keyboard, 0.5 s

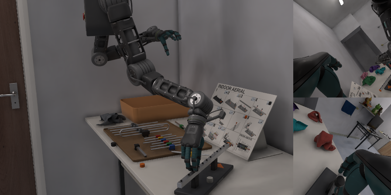R 148 480 1177, 0 100 -2, -46 -2 -89, 35, tips 14 22 124, 24 72 125, 6 72 125, -10 40 66. L 130 120 1973, 34 71 -61, -34 70 62, 96, tips 15 12 123, 21 -106 124, 4 -106 125, -13 -107 122. Base. Camera 579, -1 20 98, 100 4 0

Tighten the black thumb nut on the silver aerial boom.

R> r1 w1 q55 j1 x1
